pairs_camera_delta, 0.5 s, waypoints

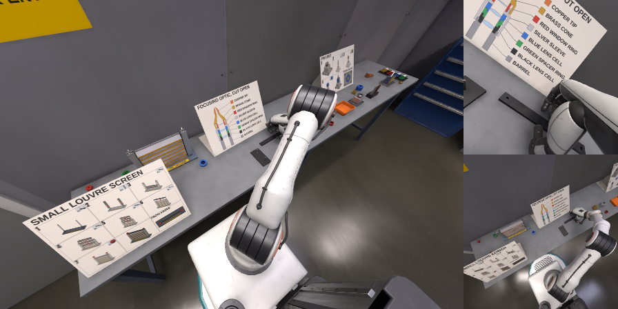R 272 -118 1068, 0 61 79, -58 -64 50, 21, tips 24 36 155, 24 96 157, 9 61 106, -14 57 94, -30 55 85. Base. Head -34 52. Camera 778, 0 -62 -79

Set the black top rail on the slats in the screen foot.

position x=-1 y=+4 z=+6 rotation rx=-0.1 ry=+0.0 rz=+0.0 grip=+1 thumb thumb_x=+0 thumb_y=+0 thumb_z=-1 index index_x=+0 index_y=+0 index_z=+0 middle middle_x=+0 middle_y=+0 middle_z=+0 ring ring_x=+0 ring_y=+0 ring_z=+0 little little_x=+0 little_y=+0 little_z=+0 | base forward=+0 left=+0 turn_left=+0.0
